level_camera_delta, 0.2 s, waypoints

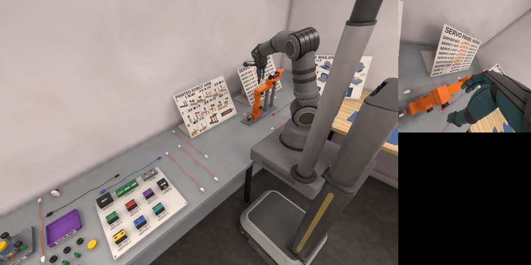R 320 483 1070, 5 100 -4, 46 1 89, 53, tips 13 6 105, 20 72 106, 5 73 105. Base. Camera 785, -7 62 78, 99 11 0

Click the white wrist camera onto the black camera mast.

R453507461498479502499t500500500i500500500m501500500
